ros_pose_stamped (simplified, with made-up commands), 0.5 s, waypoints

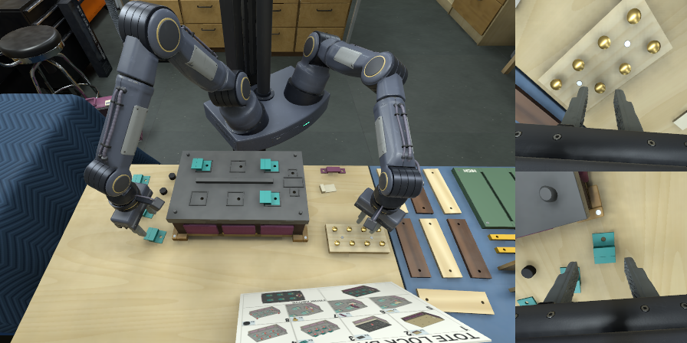R 249 -608 99, 0 1 -100, 70 -71 -1, 58. L 608 -84 62, 0 0 -100, -99 -16 0, 33. Base. Camera 692 -527 770, -49 33 -81, 57 82 -1
right_pose: {position: {x: 0.2487, y: -0.6077, z: 0.0987}, orientation: {x: -0.924, y: -0.381, z: 0.000, w: 0.005}}
right_gripper: {position: 0.0580}
left_pose: {position: {x: 0.6080, y: -0.0838, z: 0.0617}, orientation: {x: 0.761, y: -0.649, z: 0.000, w: 0.001}}
left_gripper: {position: 0.0327}
base: {forward: 0.0000, left: 0.0000, turn_left: 0.000}

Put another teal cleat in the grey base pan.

right_pose: {position: {x: 0.2439, y: -0.6176, z: 0.0303}, orientation: {x: -0.926, y: -0.378, z: -0.002, w: 0.002}}
left_pose: {position: {x: 0.6080, y: -0.0838, z: 0.0618}, orientation: {x: 0.761, y: -0.649, z: 0.000, w: 0.001}}
base: {forward: 0.0000, left: -0.0001, turn_left: 0.000}
